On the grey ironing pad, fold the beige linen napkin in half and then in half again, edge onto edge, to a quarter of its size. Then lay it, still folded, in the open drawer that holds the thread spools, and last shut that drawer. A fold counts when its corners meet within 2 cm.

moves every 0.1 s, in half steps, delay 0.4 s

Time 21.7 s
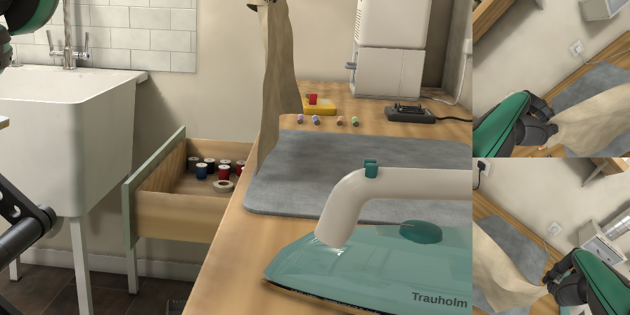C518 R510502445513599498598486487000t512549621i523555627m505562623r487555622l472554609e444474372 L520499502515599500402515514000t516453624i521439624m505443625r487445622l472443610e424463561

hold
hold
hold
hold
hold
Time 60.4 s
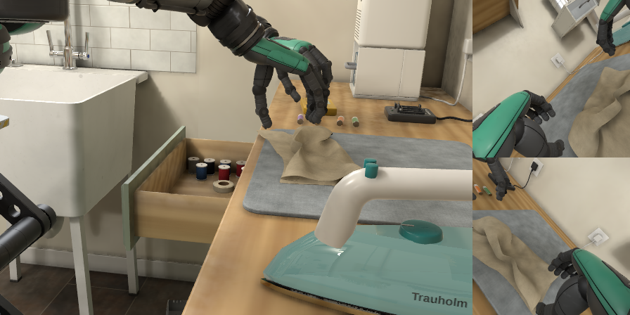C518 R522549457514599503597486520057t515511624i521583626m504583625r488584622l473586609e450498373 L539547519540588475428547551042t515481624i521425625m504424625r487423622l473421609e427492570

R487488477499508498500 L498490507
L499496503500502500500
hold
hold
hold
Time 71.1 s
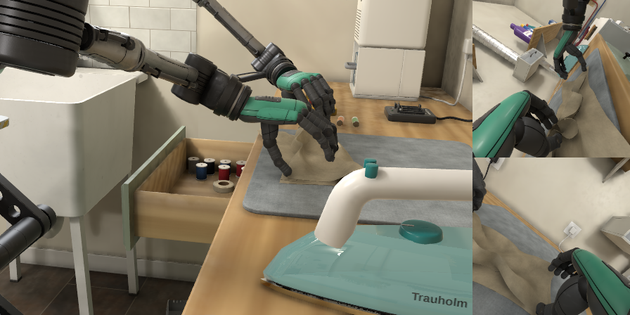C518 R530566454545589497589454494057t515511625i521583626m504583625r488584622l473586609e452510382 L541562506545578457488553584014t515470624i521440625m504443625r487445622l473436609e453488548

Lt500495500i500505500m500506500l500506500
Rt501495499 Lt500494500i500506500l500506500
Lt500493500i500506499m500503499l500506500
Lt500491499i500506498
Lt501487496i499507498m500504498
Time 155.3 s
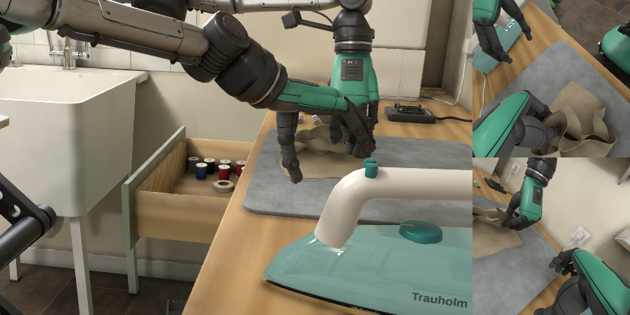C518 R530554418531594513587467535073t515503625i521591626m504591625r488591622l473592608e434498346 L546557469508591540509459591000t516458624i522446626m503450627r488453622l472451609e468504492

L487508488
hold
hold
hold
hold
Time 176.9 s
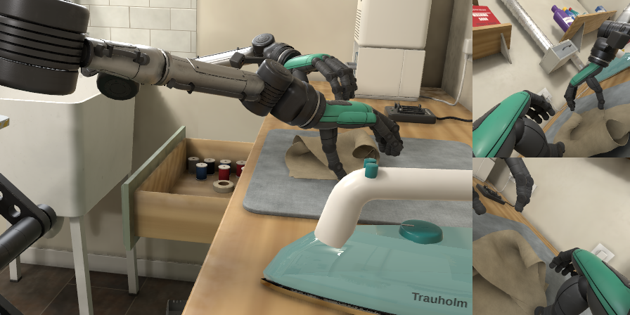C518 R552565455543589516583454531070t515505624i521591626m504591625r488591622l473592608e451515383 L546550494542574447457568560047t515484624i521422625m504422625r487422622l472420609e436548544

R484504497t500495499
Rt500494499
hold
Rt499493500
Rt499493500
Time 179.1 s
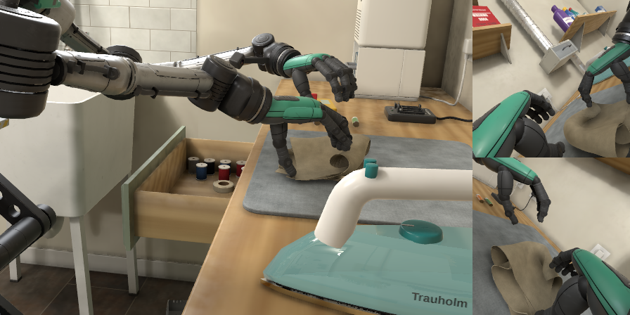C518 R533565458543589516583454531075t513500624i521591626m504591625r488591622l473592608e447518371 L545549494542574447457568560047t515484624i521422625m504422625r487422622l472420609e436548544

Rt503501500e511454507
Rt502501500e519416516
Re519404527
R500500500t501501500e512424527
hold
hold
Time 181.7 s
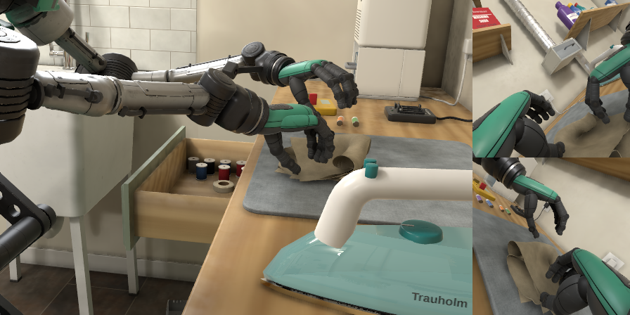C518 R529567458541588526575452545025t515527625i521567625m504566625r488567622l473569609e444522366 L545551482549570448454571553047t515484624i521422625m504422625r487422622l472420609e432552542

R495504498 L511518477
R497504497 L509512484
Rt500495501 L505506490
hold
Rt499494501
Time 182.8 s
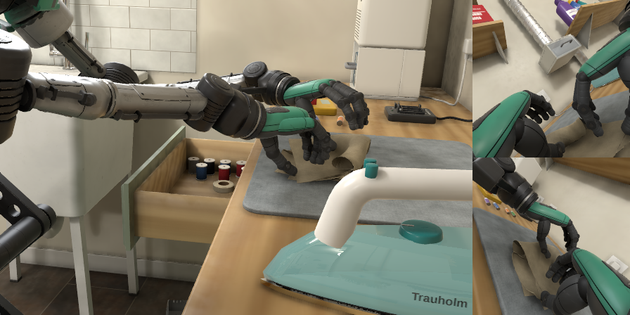C518 R527568458540587528573451549023t515529624i521567625m504567625r488568622l473570609e443522364 L548557470552568448454573550047t515484624i521422625m504422625r487422622l472420609e434556534

Rt499491501 L519500471
Rt499490501 L524498474
L528496477
L526496478
Rt500490501 L526494479
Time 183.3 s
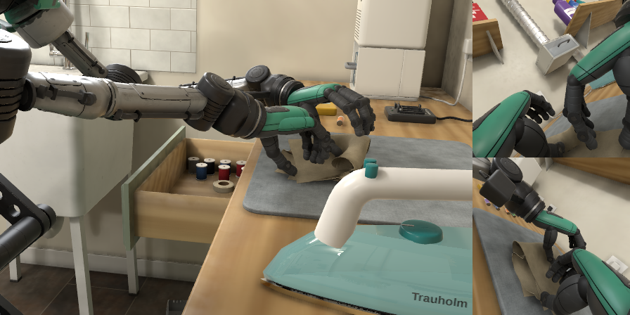C518 R527568458540587528573451548024t515528624i521567625m504567625r488568622l473570609e443522364 L549558463552568448454573550047t515484624i521422625m504422625r487422622l472420609e436556530

L529490481
L530490482
L530490482
L528490483
L523490487
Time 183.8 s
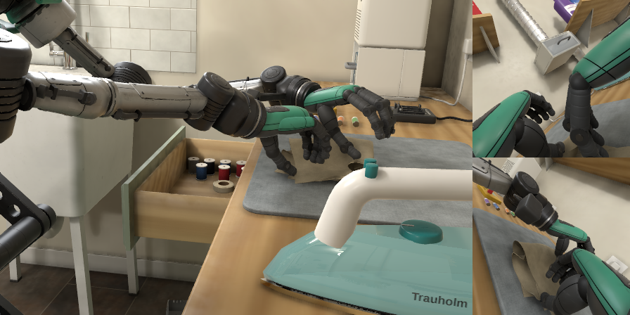C518 R527568458540587528573451548025t515527624i521567625m504567625r488568622l473570609e443521364 L556557457552568448454573550047t515484624i521422625m504422625r487422622l472420609e443554523

L512494493
Rt500490502
hold
hold
hold
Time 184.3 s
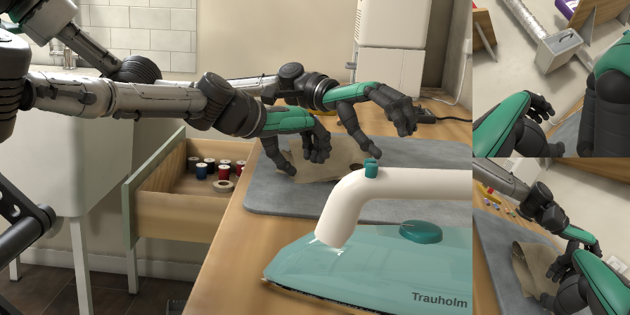C518 R527568458540587528573451548025t515527624i521567625m504567625r488568622l473570609e443521364 L563555453552568448454573550047t515484624i521422625m504422625r487422622l472420609e449549517

hold
L491496510503512503500
L481492518506522504500
L471488526505524502500
L465492526503520501500
L457498529501512502500
Rt500490501 L452504526501506502500e468516546
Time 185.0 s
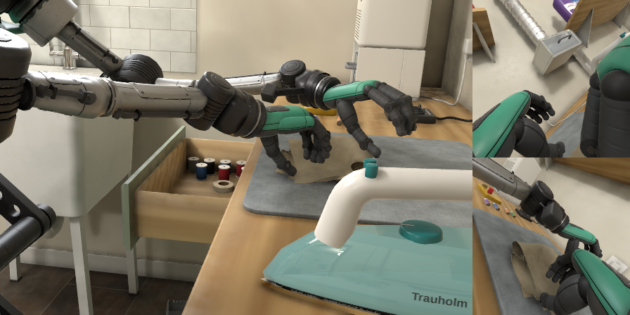C518 R527568458540587528573451548025t515527625i521567625m504567625r488568622l473570609e443521364 L562554454548569447456572554047t515484624i521422625m504422625r487422622l472420609e450549517

L455508523e465518543
L464512518e469518531
Rt499490500 L474520510e477516517
L483520506
L492514501
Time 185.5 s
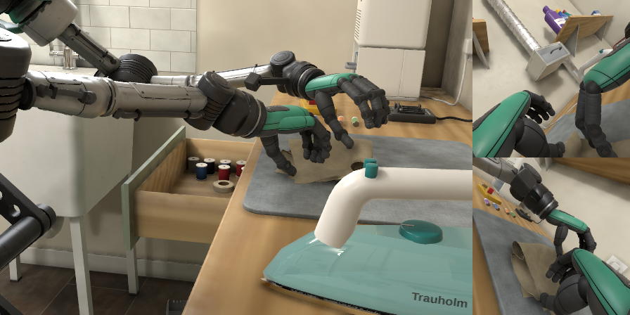C518 R527568458540587528573451548026t515526625i521567625m504567625r488568622l473570609e443521364 L552553460541571443462570560047t515484624i521422625m504422625r487422622l472420609e446550526

hold
L500500500
Rt500491502
R499502498 L499496503
R499488498 L493484511
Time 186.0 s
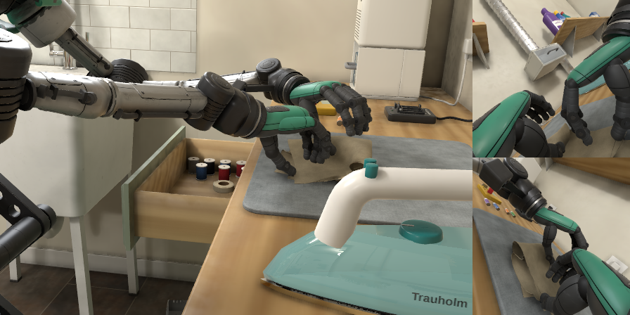C518 R527568458540587528573451549026t515526624i521567625m504567625r488568622l473570609e443521364 L546557463541571443462570560047t515484624i521422625m504422625r487422622l472420609e440553530

R500474494 L485472523500498500500
R502462476499500503500t500495501 L471470530497490497500
R503458456498502505500t500505499 L458476531493480494500
R504468432495506508500t500508499 L451486529490472491500
R505482417493508511500t500508499 L448492526488468490500
R508490414494506513500 L446496522488466490500
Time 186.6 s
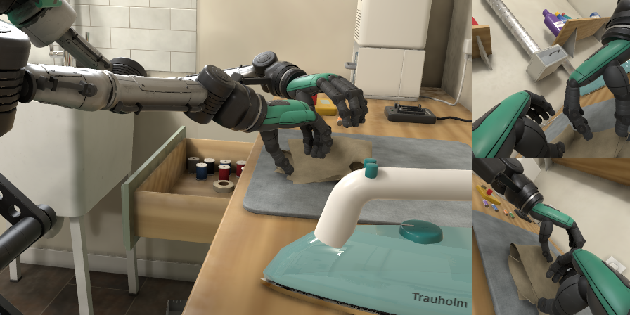C518 R527564457540587527573452549034t515518626i521567625m504567625r488568622l473570609e443520363 L544554466542571443461570560047t515484624i521422625m504422625r487422622l472420609e439553533

R508490420493506511500 L447498518489466489500
R507492429493506509500 L445500519489466489500
R505494438495506508500 L445508519489466489500
R504494447496504508500 L446522516492468490500
R503496456496504506500 L450532508495474493500
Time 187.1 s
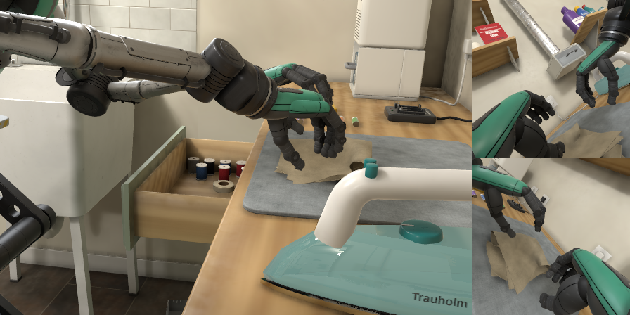C518 R529559438534592522579460547026t515526625i521567625m504567625r488568622l473570609e440507354 L532551473562562451454578542047t515484624i521422625m504422625r487422622l472420609e420558544

R502498476 L459532505498480494500
L471526502499486496500
L484514502499492498500
L494506500
R500498500
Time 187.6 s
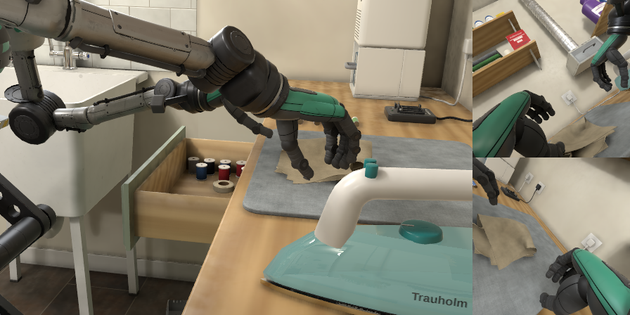C518 R530557424529594517583466545026t515526625i521567625m504567625r488568622l473570609e436499348 L520554476577553464453585524047t515484624i521422625m504422625r487422622l472420609e394570528

hold
L503498497501500502500
L509488484504502509500
L517478470507502519500e532514439
L526478462512504526500e553512435
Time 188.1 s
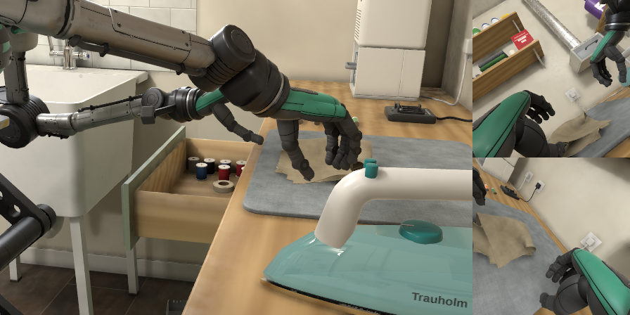C518 R530557423529594516583467545026t515526625i521567625m504567625r488568622l473570609e436499348 L516557477580551469453586521047t515484624i521422625m504422625r488422622l472420609e387571522

L531486458513504529500e569506451
L533494456514504531500e579498470
L534500455514504531500e584492485
R500500500 L535502457513506529500e588486497
L535504457513506529500e589480503
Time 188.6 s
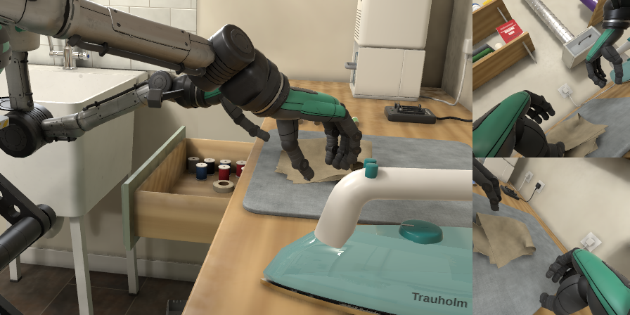C518 R530557423529594516583467545026t515526625i521567625m504567625r488568622l473570609e436499348 L520554470571564471442577527047t515484624i521422625m504422625r487422622l472420609e393574512

L532508460512504526500e580478508
L527512464509502518500e564478510
L518520474504502511500e537486514
L512518481e517492511
L505512490e505496507
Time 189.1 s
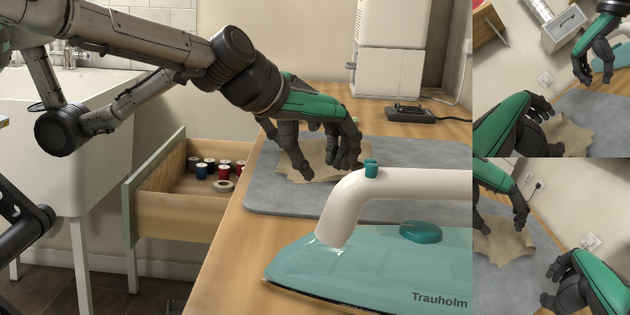C518 R530557423529594516583467545026t515526625i521567625m504567625r488568622l473570609e436499348 L528556460550584478425555537047t515484624i521422625m504422625r487422622l472420609e415571509

hold
hold
hold
L499504498
L499512496
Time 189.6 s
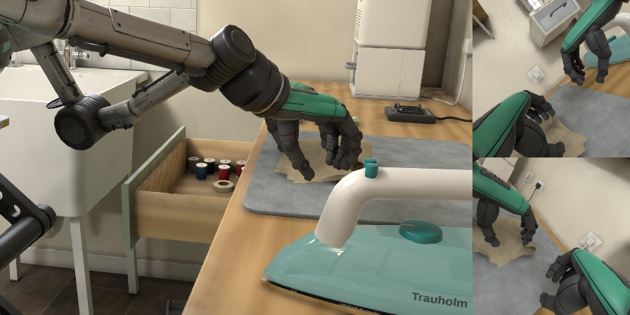C518 R530557423529594516583467545026t515526625i521567625m504567625r488568622l473570609e436499348 L532560455544587480422548539047t515484624i521422625m504422625r487422622l472420609e425568511

L498518494
L498518494
L499514496
L499510498
L500506500
hold
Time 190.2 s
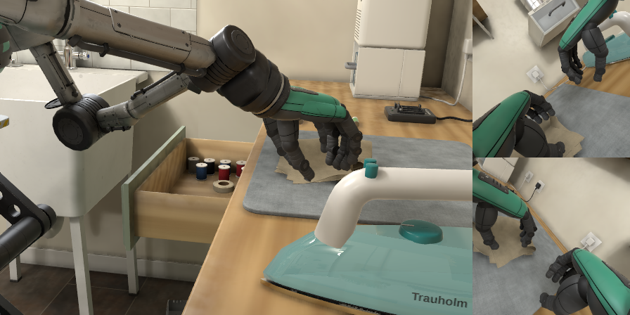C518 R530558423529594516583467545026t515526625i521567625m504567625r488568622l473570609e436499348 L531562454544587480422549539047t515484624i521422625m504422625r487422622l472420609e424568511

hold
L500500500
L499502503
L496502508
L492500514
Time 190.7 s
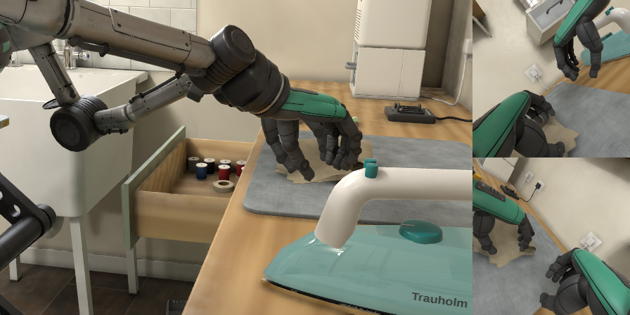C518 R530557423529594516583467545026t515526625i521567625m504567625r488568622l473570609e436499348 L531564454544587480422549539047t515484624i521422625m504422625r487422622l472420609e423568511

L489500517
L489502521
L489502523
L491502521
L491502516
L495500510
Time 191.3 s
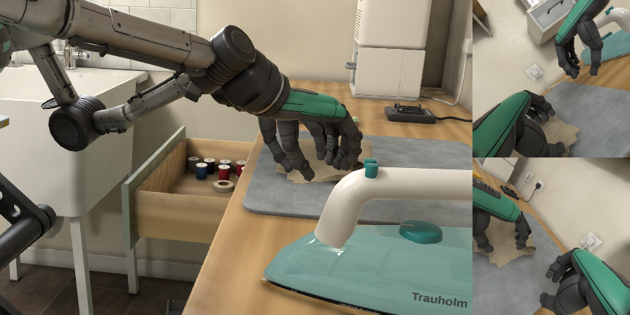C518 R530557423529594516583467545026t515526625i521567625m504567625r488568622l473570609e436499348 L530565456544587480422549539047t515484624i521422625m504422625r487422622l472420609e421569512

L497500503
hold
hold
hold
hold
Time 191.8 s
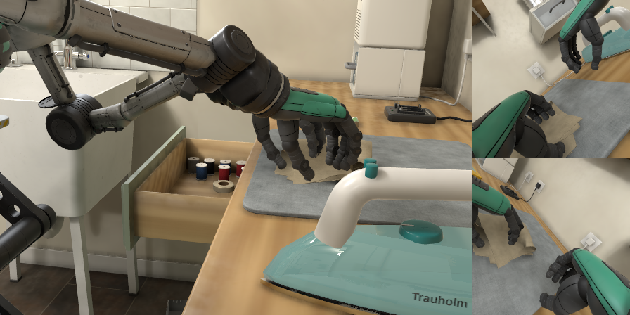C518 R530557423529594516583467545026t515526625i521567625m504567625r488568622l473570609e436499348 L528565461544587480422549539047t515484624i521422625m504422625r487422622l472420609e419569516

hold
L502498499
L505486492
L510476481e526492496
L517482470e535488502
L520500469e529488498
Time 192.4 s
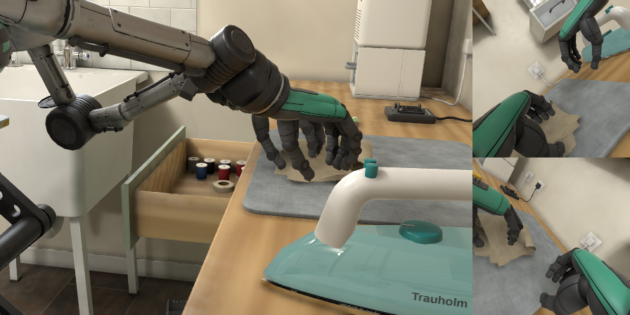C518 R530557423529594516583467545026t515526625i521567625m504567625r488568622l473570609e436499348 L528566461544587480422549539047t515484624i521422625m504422625r487422622l472420609e418569516

L516514479e512496491
L507518491
L499514498
hold
L500502500
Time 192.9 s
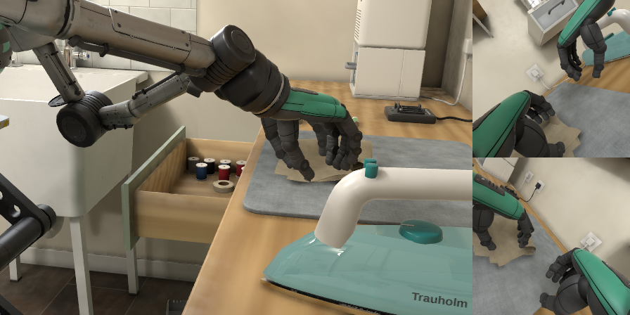C518 R530557423529594516583467545026t515526625i521567625m504567625r488568622l473570609e436499348 L532563455544587480422549539047t515484624i521422625m504422625r487422622l472420609e424567515

hold
Lt501501500
hold
hold
hold
hold
L500502500
Lt501502500
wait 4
L498500501
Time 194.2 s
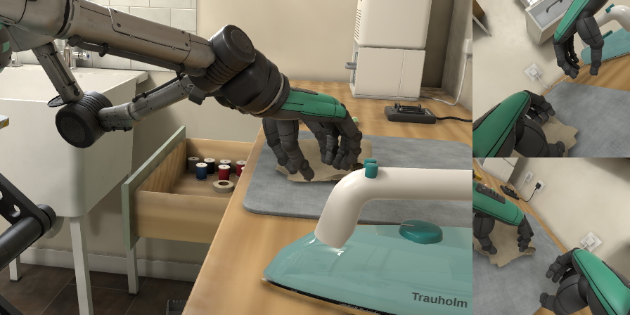C518 R530557423529594516583467545026t515526625i521567625m504567625r488568622l473570609e436499348 L532566454544587480422549539046t515483624i521422625m504422625r488422622l472420609e424567515

L496500506
L493502511t501503501
L491500516t501503501
L490500519
L491502521t500505500
L492500518t499503500
L491500516
L491500516t498503500
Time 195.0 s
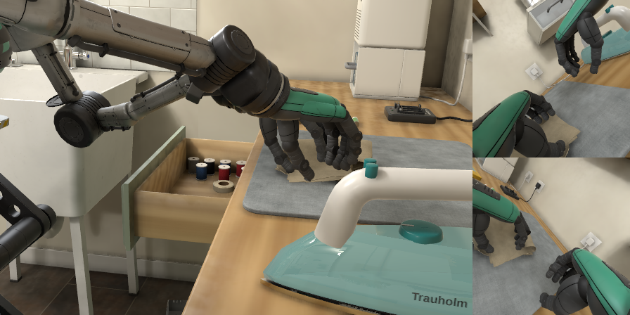C518 R530557423529594516583467545026t515526625i521567625m504567625r488568622l473570609e436499348 L531566457544587480422549539046t516483625i521422625m504422625r487422622l472420609e423568516

L492502514t498503500
L495502508
Lt498504500
L501500502
hold
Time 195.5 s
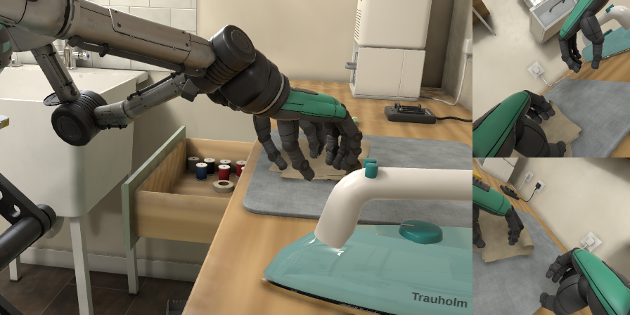C518 R530557423529594516583467545026t515526625i521567625m504567625r488568622l473570609e436499348 L528566461544587480422549539047t516484625i521422625m504422625r487422622l472420609e420568520

Lt498504500
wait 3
L499500498
L500500496
L501500491
L503500490
L503502490
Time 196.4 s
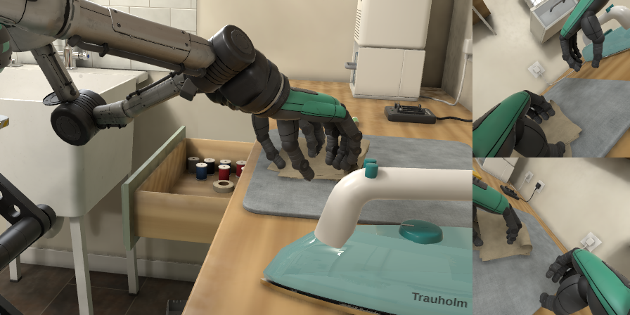C518 R530557423529594516583467545026t515526625i521567625m504567625r488568622l473570609e436499348 L528566462544587480422549539047t515484624i521422625m504422625r487422622l472420609e420568521

hold
R500500500 Lt502501500
Lt503500500
hold
L500494496500498500500t503500501
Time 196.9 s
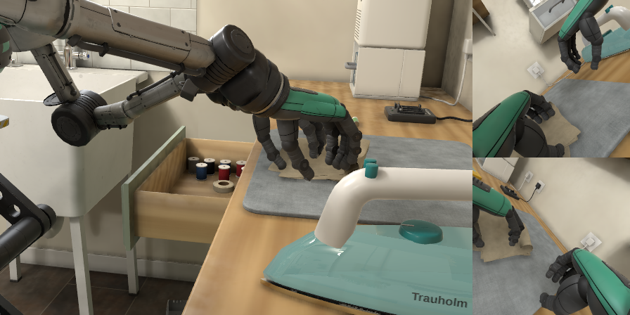C518 R530557423529594516583467545026t515526625i521567625m504567625r488568622l473570609e436499348 L528566460544587480422549539049t512486624i521422625m504422625r487422622l472420609e420568519

L501480491500496500500t503500501
L504472483501490504500
L507482474504482509500t500499500e532492467
L513494465504474516500t499499499e542486465
L514500465504472516500e546482463
L513504467505474513500e543480467
L508512471504480511500e534482483
